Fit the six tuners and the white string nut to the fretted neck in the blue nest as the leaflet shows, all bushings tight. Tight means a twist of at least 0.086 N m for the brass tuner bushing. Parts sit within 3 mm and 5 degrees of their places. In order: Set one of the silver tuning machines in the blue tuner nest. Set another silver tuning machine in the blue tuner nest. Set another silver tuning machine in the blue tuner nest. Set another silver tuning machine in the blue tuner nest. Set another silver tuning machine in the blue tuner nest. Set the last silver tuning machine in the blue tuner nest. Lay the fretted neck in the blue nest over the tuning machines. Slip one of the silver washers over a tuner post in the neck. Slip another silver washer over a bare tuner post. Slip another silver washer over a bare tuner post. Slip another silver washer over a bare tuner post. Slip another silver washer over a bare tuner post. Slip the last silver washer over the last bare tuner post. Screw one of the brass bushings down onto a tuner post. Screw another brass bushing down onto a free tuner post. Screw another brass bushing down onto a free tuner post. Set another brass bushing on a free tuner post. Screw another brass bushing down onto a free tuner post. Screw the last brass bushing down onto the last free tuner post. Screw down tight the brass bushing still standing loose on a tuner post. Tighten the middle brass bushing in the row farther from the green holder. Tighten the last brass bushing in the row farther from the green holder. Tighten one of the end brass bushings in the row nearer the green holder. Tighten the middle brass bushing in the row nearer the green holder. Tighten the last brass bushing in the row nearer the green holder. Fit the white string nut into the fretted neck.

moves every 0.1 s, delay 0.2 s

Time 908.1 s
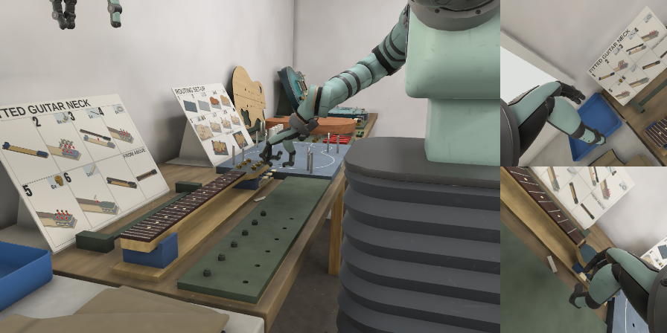C514 R516568519498600497404499528015t514520591i514559592m505536562e595497557 L443486409501600500594499467070t512502605i518420605m503419605e493457332

R487496493500502500500
R487496495500502501500
R486497497499502501500
R486497499
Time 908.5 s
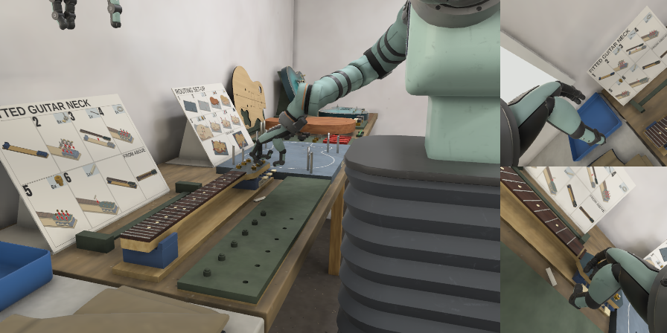C514 R509566516498600496405499532015t514520591i514559592m505536562e589500555 L443486409501600500594499467070t512502605i518420605m503419605e493457332

R486498500500501500500
R486498501
R487498501500501500500
R487498501
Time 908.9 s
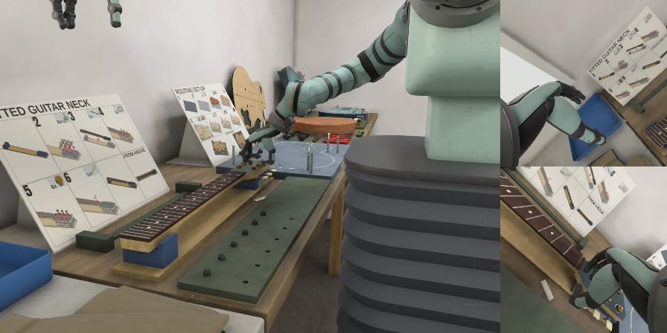C514 R502566516498600496406499533015t514520591i514559592m505536562e584502554 L443486409501600500594499467070t512502605i518420605m503419605e493457332

R487498502500501501500
R488499502
R488499502500501500500
R489499501500501500500
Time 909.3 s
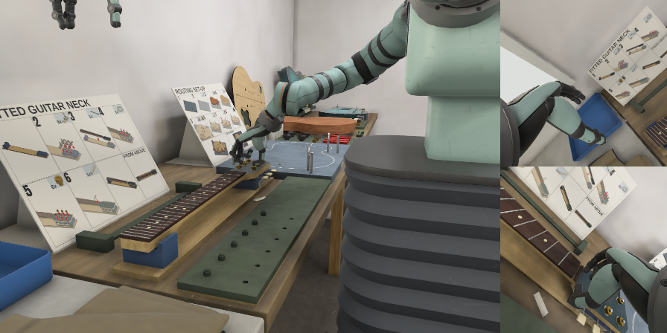C514 R496566517497600496406499534015t514520591i514559592m505536562e579503552 L443486408501600500594499467070t512502605i518420605m503419605e493457332

R491499501
R494500501
R497501500
R499501500
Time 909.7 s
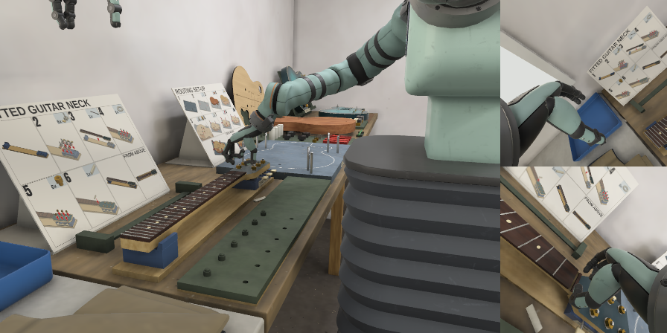C514 R492566518497600495406499535015t514520591i514559592m505536562e576504551 L443486408501600500594499467070t512502605i518420605m503419605e493457332

R500500500
R501500500500501500500
hold
hold
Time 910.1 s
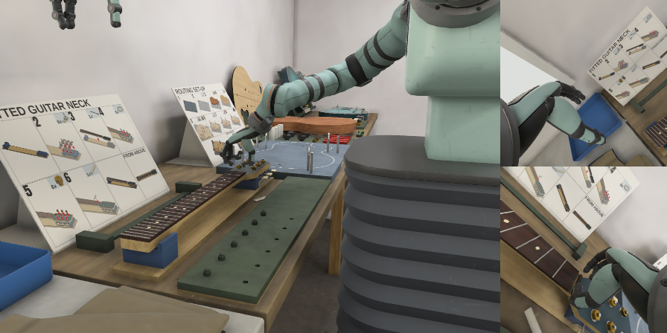C514 R491567518497600495407499536015t514520591i514559592m505536562e576504550 L443486408501600500594499467070t512502605i518420605m503419605e493457332

hold
R502497499501498500500t500499500i500501500
R503494499501496500500t500497500i500502500
R505491498501492500500i500503500
R508490496502488499500
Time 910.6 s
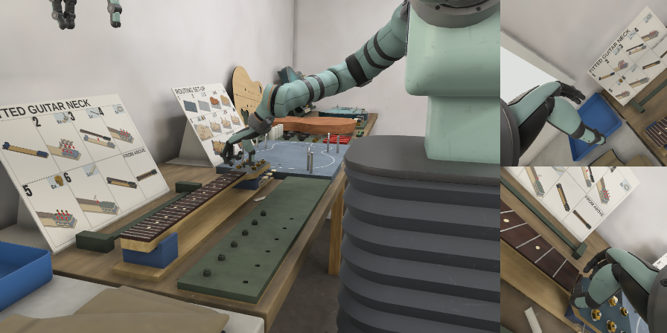C514 R491567518498600496406499534016t514520591i514559592m505536562e576503551 L443486408501600500594499467070t512502605i518420605m503419605e493457332

R509490496502486499500t499496500i499504500
R508492496502484500500t499498500i499502500e503484508
R508495495501483500500t499496500i499504500
R508497495500483499500t500498500i500502500
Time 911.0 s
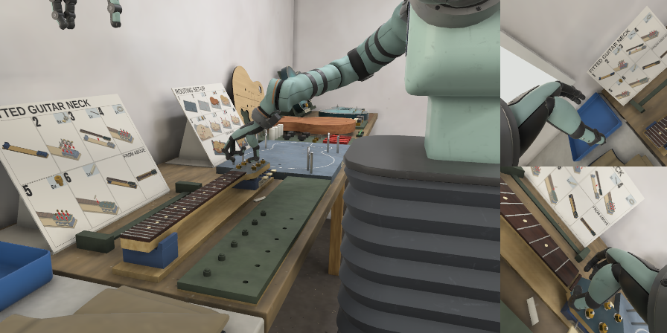C514 R494563516499600499401499516021t514516591i514563592m505536562e578498554 L443486409501600500594499467070t512502605i518420605m503419605e493457332

R508498496500483500500t499496500i499504500
R508499496500483500500t500498500i500502500
R508500496500483500500t500496500i500504500
R507500495500482500500t500498500i500502500
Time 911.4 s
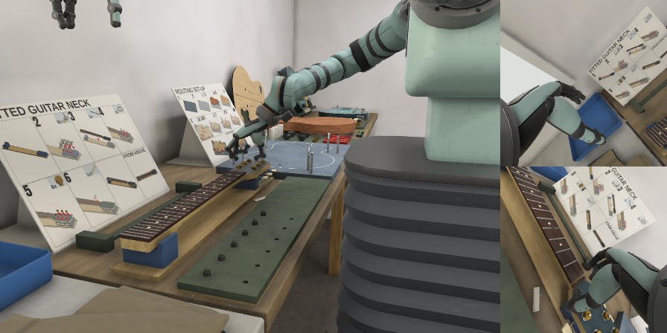C514 R498563514499600500401499489026t513513591i513566592m505536562e580492556 L443486409501600500594499467070t512502605i518420605m503419605e493457332

R508500495500482499500t500496502i500504502
R508499496499483499500t500498501i500502501
R507499496499483500500t501495503i500504503
R507500495500483500500t500497503
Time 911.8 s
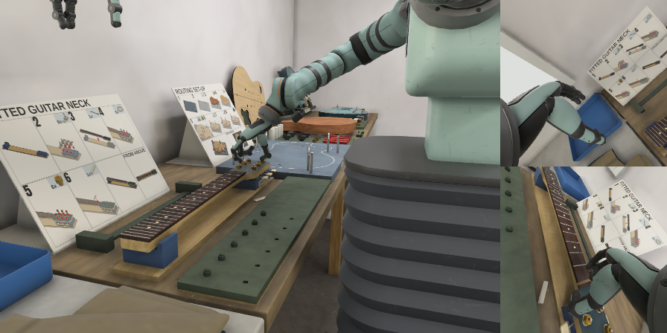C514 R501563512500600500407500463031t513509592i513570593m505536562e579487558 L443486409501600500594499467070t512502605i518420605m503419605e493457332

R508501496500483500500t500495505i500504505
R507503496500483500500t499498502i500501502
R506509496500484500500t500495506i500506508
R505515497500486500500t500497504i500502503
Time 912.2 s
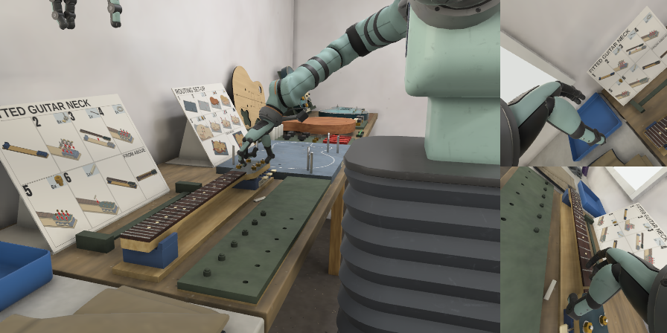C514 R504564511499600499420499440038t513504596i513575597m505536562e576482558 L443486409501600500594499467070t512502605i518420605m503419605e493457332

R504518497500488500500t500495506i500507506
R504518497500490500500t500496504i500501502
R503514498500493500500t502493504i500506503
R502508499500496500500t501495502i500504501
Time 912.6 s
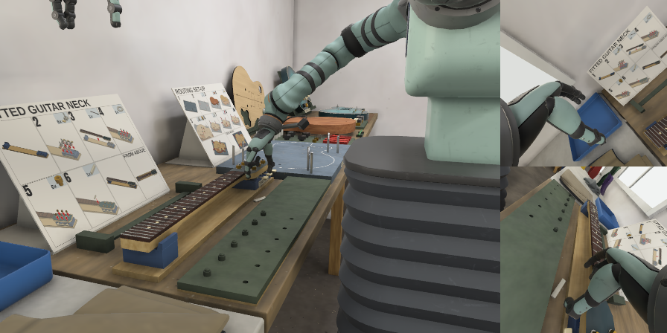C514 R505572509500600499434499425047t513499602i513581603m505536562e574487556 L443486409501600500594499467070t512502605i518420605m503419605e493457332

Rt500498501
Rt499499500
hold
hold
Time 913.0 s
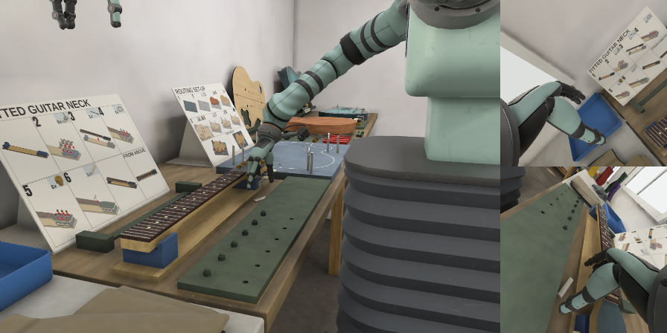C514 R506575509500600499438499422055t513493604i513586605m505536562e573489556 L443486409501600500594499467070t512502605i518420605m503419605e493457332

hold
Rt500499500i500501500
Rt500498499i500502499
Rt500497499i500503499
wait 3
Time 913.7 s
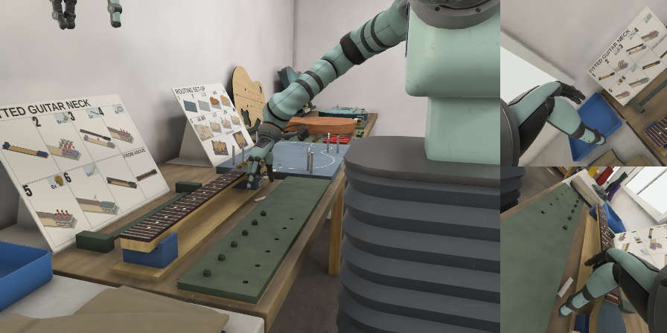C514 R506575509500600499438499422058t513491604i512587605m505536562e573489556 L443486409501600500594499467070t512502605i518420605m503419605e493457332

hold
Rt500499500
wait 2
R501500499t500502501i500499500
Rt500505501i500496501
R501501500t500503501i500498501
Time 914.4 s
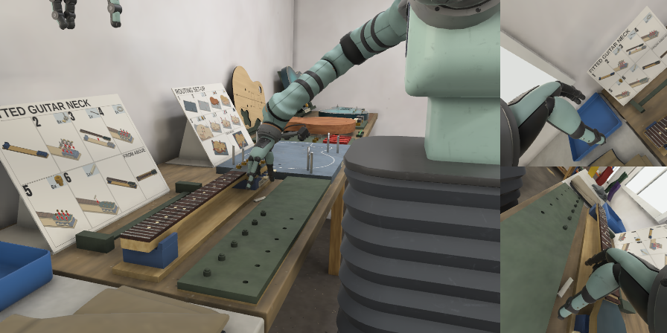C514 R506575509500600499438499422060t513489603i512587604m505536562e573490556 L443486409501600500594499467070t512502605i518420605m503419605e493457332

R501503500t500506501i500495500
R501504500t500510500i500492499
R501504500t500505501i500497500
R501505500t500507501i501497500m500500499
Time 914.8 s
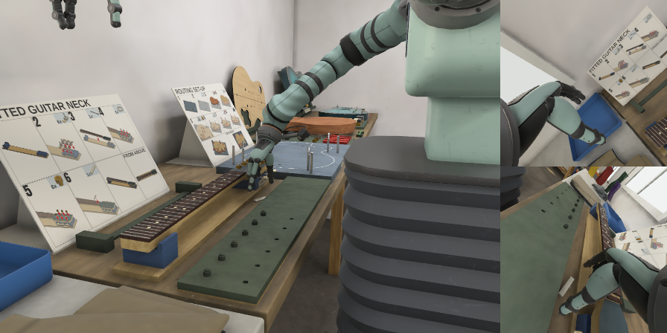C514 R506577509500600499438499422051t513495605i513580606m505536562e573491555 L443486409501600500594499467070t512502605i518420605m503419605e493457332

R500505500t500501500i500504499m500500501
R500505500t500507499i500497499
R501505500t500501500i500500499m500500501
R501503500t500504500i500495500m500500499
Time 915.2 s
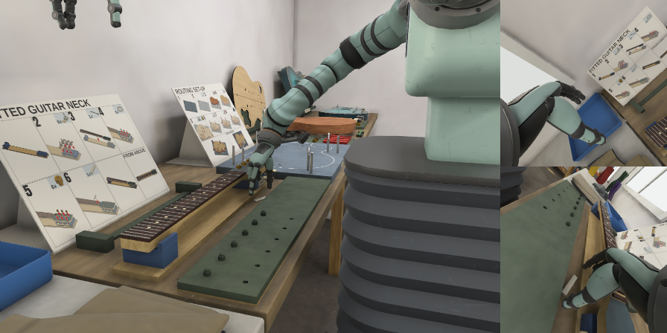C514 R506579509500600499438499422042t513502605i513577606m505536562e573493554 L443486409501600500594499467070t512502605i518420605m503419605e493457332

R501501499t500499500i500499500m500500499
R501500499t500501499i500496500
Rt500501499
Rt500502500i500497500
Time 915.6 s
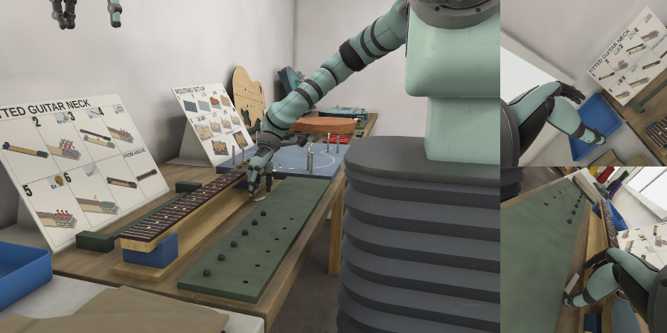C514 R506581509500600499438499422038t513505605i513574606m505536562e573494554 L443486409501600500594499467070t512502605i518420605m503419605e493457332

Rt500503500i500497500
Rt500511500i500489499m500500498
Rt500501500i500499500m500500501
Rt500499500i500503500m500500501
R501499500i500506500
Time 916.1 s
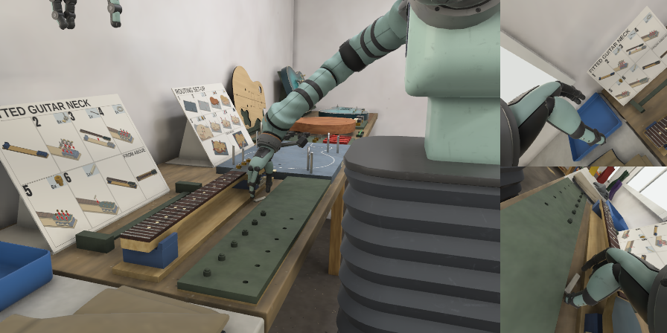C514 R506581509500600499438499422027t513511605i513565605m505536561e573494554 L443486409501600500594499467070t512502605i518420605m503419605e493457332

R501500500
R501501499e496499499
R501501499e496499499
R501501500
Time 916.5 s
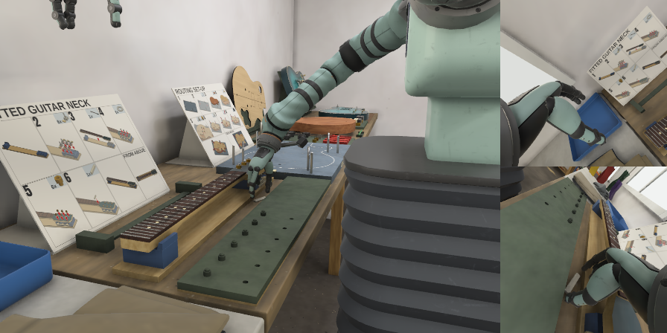C514 R506582509500600499438499422033t513508605i513571605m505536562e572494554 L443486409501600500594499467070t512502605i518420605m503419605e493457332

R501503500
R501503499
R501502499
R501501500
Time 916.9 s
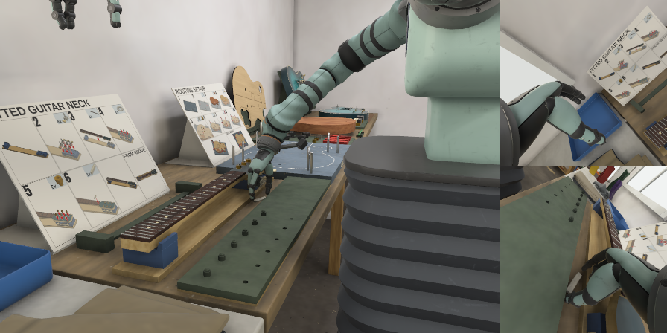C514 R506583509500600499438499422033t513508605i513571605m505536562e572495553 L443486409501600500594499467070t512502605i518420605m503419605e493457332

R501501500
R501500499
hold
R501500499
